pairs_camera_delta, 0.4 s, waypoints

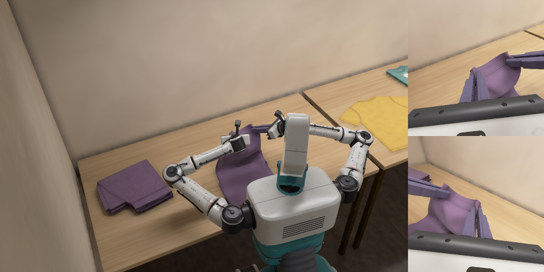R 254 -33 1974, -65 3 76, 62 -55 56, 7. L 141 1 1940, -1 -13 99, 100 -8 0, 7. Base. Camera 2278, -6 -75 -66

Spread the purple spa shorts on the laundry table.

R: position x=+18 y=+16 z=-33 rotation rx=+1.9 ry=-0.9 rz=+0.3 grip=-2 | L: position x=+19 y=+16 z=-32 rotation rx=+1.9 ry=-0.8 rz=+0.7 grip=-2 | base forward=+0 left=+0 turn_left=+0.0
